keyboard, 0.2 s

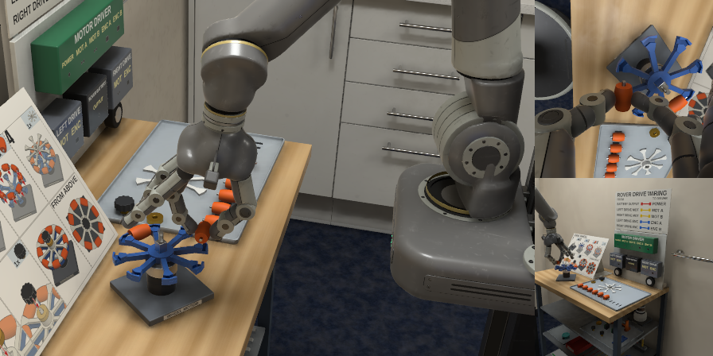R -59 698 1038, -14 99 3, -99 -14 10, 16, tips 0 -22 176, 30 108 170, 0 18 178, -30 95 176. Camera 1640, 3 51 86, 100 -5 0

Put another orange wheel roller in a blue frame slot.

> a1 f17 s3 e1 x15
